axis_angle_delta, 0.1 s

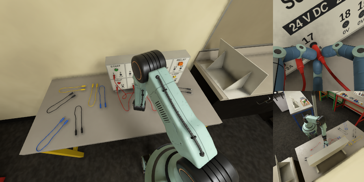R 574 63 63, 89 -27 -38, -47 -49 -73, 14, tips 0 -12 130, 15 6 132, -15 6 132. Base. Head -9 54. Camera 40 199 762, 58 -9 -81, -15 -99 0

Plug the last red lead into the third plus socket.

position: -1.0 -0.1 -0.2; rotation: -0.86 -0.10 -0.49 0.1; gripper: 0.6; thumb: 0.0 0.3 0.3; index: -0.6 -0.1 0.1; middle: 0.4 -0.1 0.1
base: 0.0 0.0 0.0
head: 0.2 0.0
